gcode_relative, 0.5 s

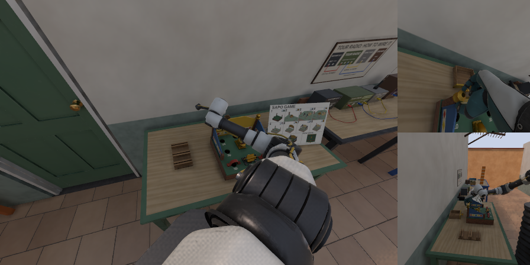R 409 -577 213, 0 0 -100, 54 -84 0, 18, tips 15 24 124, 15 70 125, 7 43 73, -10 41 64, -21 39 58. Base. Head -46 46. Camera 48 -64 772, 48 -50 -72, -72 -70 0

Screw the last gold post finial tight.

G91 G1 X0.0 Y1.8 Z-0.5 A-0.1 B0.2 C0.0 S12.5
M100 (thumb) 0.1 3.9 0.0
M100 (index) 0.0 -3.8 0.0
M100 (ring) 0.1 -1.8 1.9
